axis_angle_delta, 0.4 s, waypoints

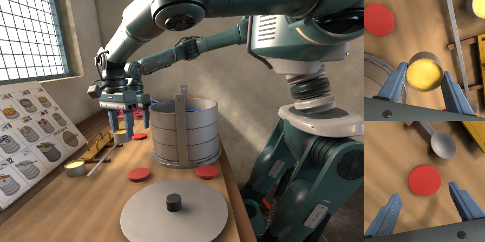R 556 -114 73, 0 0 -100, 86 -51 0, 72. L 550 93 112, 0 0 -100, 86 -51 0, 50. Base. Camera 333 678 306, 6 -96 -28, -100 -5 -6

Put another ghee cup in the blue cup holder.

right position: 0.0 0.0 0.0; rotation: 0.18 0.07 0.98 0.1
left position: -3.3 -4.4 9.9; rotation: -0.08 0.87 -0.49 0.1; gripper: 4.0
